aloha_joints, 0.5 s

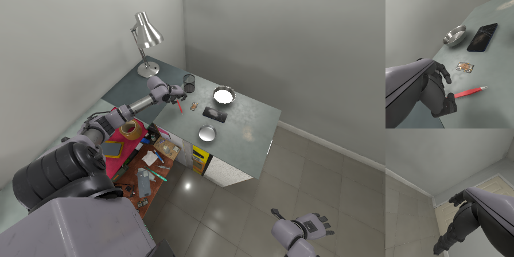R joints 0 15 100 150 50 -154, 534 -364 217, 26 -48 -84, 89 -21 40, 96, tips 15 -12 123, 26 105 124, 5 106 125, -16 106 122, -40 102 103. L joints -3 48 93 49 -52 -2, 476 529 247, 1 0 -100, -100 7 -1, 12, tips 15 -28 109, 23 -65 109, 5 -44 74, -11 -40 66, -27 -38 59. Torso joints 575. Base. Camera 199 48 967, 28 34 -90, 78 -63 0
[-0.047, 0.837, 1.628, 0.850, -0.910, -0.029, 0.12, 0.015, -0.028, 0.109, 0.023, -0.065, 0.109, 0.005, -0.044, 0.074, -0.011, -0.040, 0.066, -0.027, -0.038, 0.059, -0.001, 0.260, 1.747, 2.617, 0.878, -2.689, 1.00, 0.015, -0.012, 0.123, 0.026, 0.105, 0.124, 0.005, 0.106, 0.125, -0.016, 0.106, 0.122, -0.040, 0.102, 0.103, 0.575, 0.000, 0.000, 0.000]

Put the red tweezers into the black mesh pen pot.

[-0.008, 0.752, 1.502, 0.839, -0.858, -0.138, 0.12, 0.015, -0.028, 0.109, 0.022, -0.065, 0.109, 0.005, -0.044, 0.074, -0.012, -0.041, 0.065, -0.027, -0.038, 0.058, -0.001, 0.261, 1.747, 2.617, 0.878, -2.689, 1.00, 0.015, -0.012, 0.123, 0.026, 0.105, 0.124, 0.005, 0.106, 0.125, -0.016, 0.106, 0.122, -0.040, 0.102, 0.103, 0.575, 0.000, 0.000, 0.000]
